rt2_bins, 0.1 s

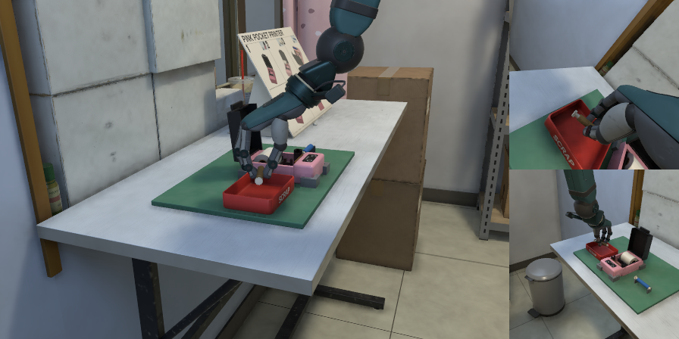R 609 249 813, 5 9 -99, 95 30 8, 7, tips 15 38 124, 21 60 125, 4 60 125. Camera 332 937 1074, 37 -87 -33, -92 -38 -3

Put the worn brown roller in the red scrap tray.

0 128 128 122 128 128 128 255 128 128 128 128 128 128 128 128 128
